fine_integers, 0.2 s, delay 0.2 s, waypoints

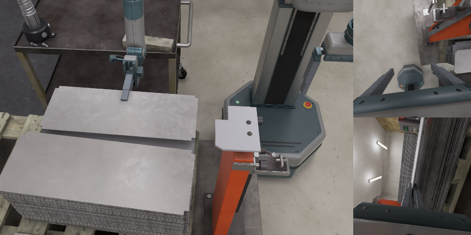R 419 -713 261, 100 -3 0, 0 0 -100, 4. L 593 -116 546, 0 0 -100, 0 -100 0, 128. Camera 1197 -477 1195, -60 -4 -80, -6 100 0
41853,-71347,26145,-11922,12272,-12337,391,59318,-11611,54619,-31389,-4,45,12800

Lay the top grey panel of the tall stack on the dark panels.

41845,-71299,24066,-11756,12133,-12460,0,59243,-11514,54683,-31406,-7,25,12800
